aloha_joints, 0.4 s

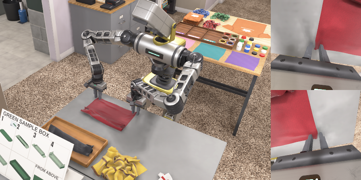R joints 36 77 -66 131 -118 76 -129, 277 -290 834, 0 0 -100, 7 -100 0, 22. L joints 73 11 -106 117 66 -82 115, 249 -10 834, -1 0 -100, 8 -100 0, 23. Torso joints 433. Base. Camera 1328 688 1952, -67 -44 -59, -58 81 5
[1.268, 0.197, -1.846, 2.047, 1.156, -1.425, 2.001, 0.20, 0.623, 1.344, -1.152, 2.295, -2.060, 1.326, -2.247, 0.20, 0.433, 0.000, 0.000, 0.000]

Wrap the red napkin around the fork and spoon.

[1.261, 0.196, -1.852, 2.039, 1.147, -1.420, 1.997, 0.20, 0.618, 1.339, -1.156, 2.286, -2.068, 1.319, -2.249, 0.20, 0.433, 0.000, 0.000, 0.000]
